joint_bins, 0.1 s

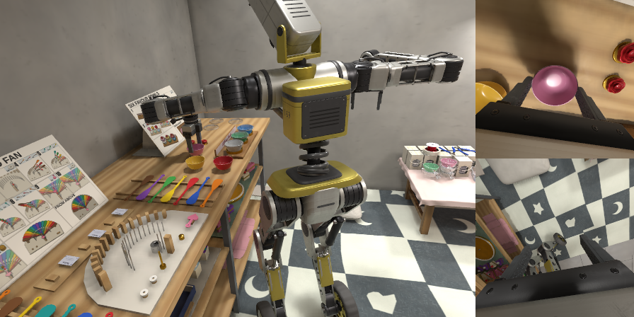R joints 96 105 -90 128 -88 95 -120, 265 -420 166, 0 0 -100, -60 -80 0, 95. L joints 70 62 -82 93 -100 80 89, 454 347 45, 1 0 -100, 85 -52 1, 85. Torso joints 381. Base. Camera -824 395 552, 89 -17 -43, -23 -97 -9

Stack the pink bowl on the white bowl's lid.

128 128 128 128 128 128 128 219 128 128 128 127 129 129 127 180 128 128 128 128
